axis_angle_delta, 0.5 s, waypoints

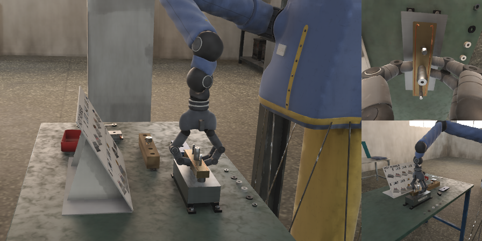R 626 231 93, -2 1 -100, -98 20 2, 32, tips 0 -28 158, 15 27 160, -15 27 160. Base. Camera 1184 1355 604, -39 -88 -29, -92 39 5

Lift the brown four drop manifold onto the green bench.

position: 0.0 -0.2 6.7; rotation: 0.55 -0.64 -0.54 0.1; gripper: 1.7; thumb: 0.0 1.6 -0.9; index: 0.0 -1.5 -0.7; middle: 0.0 -1.6 -0.7
base: 0.0 0.0 0.0
